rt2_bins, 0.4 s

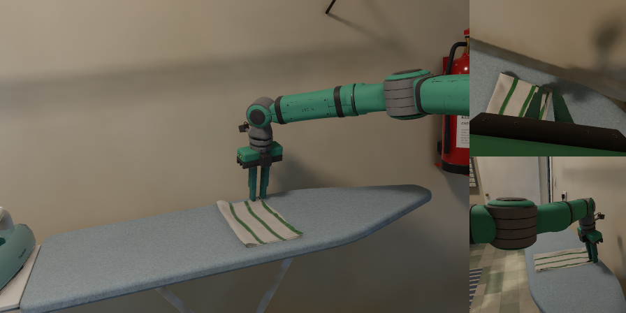R 434 740 898, 14 21 -97, 82 -58 0, 24. Camera -664 150 1354, 83 50 -25, 49 -87 -9

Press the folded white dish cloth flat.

0 143 116 127 128 128 127 207
